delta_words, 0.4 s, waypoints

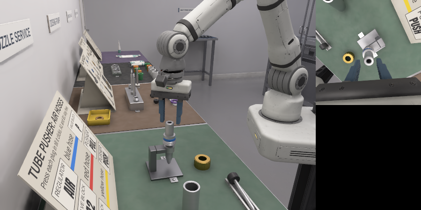R 40 324 698, 0 100 0, -96 0 28, 40. Base. Camera 508, 0 37 93, 100 0 0

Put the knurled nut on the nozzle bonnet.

R right 42 up 4 away 26 cw 11 open 54
